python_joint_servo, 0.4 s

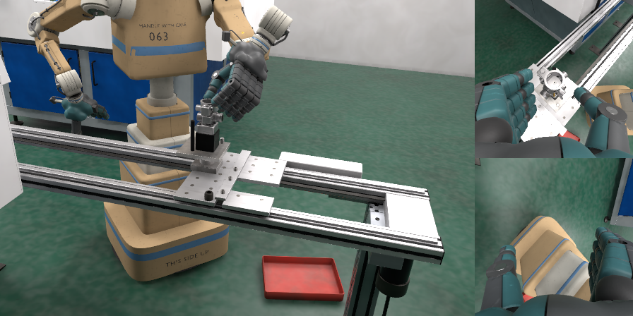R joints -60 33 135 42 -90 -134, -73 -306 636, -37 24 -90, -65 62 44, 156, tips 0 -96 181, 43 93 184, 14 93 184, -14 93 184, -43 93 184. L joints 67 3 63 50 -104 35, 648 -82 962, -1 -63 -77, -100 2 0, 83, tips 0 56 181, 43 -52 184, 14 -52 184, -14 -52 184, -43 -52 184. Torso joints 412. Camera 1681 -661 1367, -76 48 -44, 51 86 5
right.servo_j([-1.047, 0.572, 2.362, 0.727, -1.562, -2.345])
right.gripper.move(0.156)
right.move_thumb(0.000, -0.096, 0.181)
right.move_index(0.043, 0.093, 0.184)
right.move_middle(0.014, 0.093, 0.184)
right.move_ring(-0.014, 0.093, 0.184)
right.move_little(-0.043, 0.093, 0.184)
left.servo_j([1.164, 0.048, 1.098, 0.876, -1.808, 0.615])
left.gripper.move(0.083)
left.move_thumb(0.000, 0.056, 0.181)
left.move_index(0.043, -0.052, 0.184)
left.move_middle(0.014, -0.052, 0.184)
left.move_ring(-0.014, -0.052, 0.184)
left.move_little(-0.043, -0.052, 0.184)
torso.move(0.412)

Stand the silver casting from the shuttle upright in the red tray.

right.servo_j([-1.048, 0.571, 2.362, 0.726, -1.563, -2.345])
left.servo_j([1.144, 0.000, 1.063, 0.822, -1.753, 0.584])
left.gripper.move(0.069)
left.move_thumb(0.000, 0.049, 0.181)
left.move_index(0.043, -0.049, 0.183)
left.move_middle(0.014, -0.044, 0.184)
left.move_ring(-0.014, -0.044, 0.184)
left.move_little(-0.043, -0.044, 0.184)
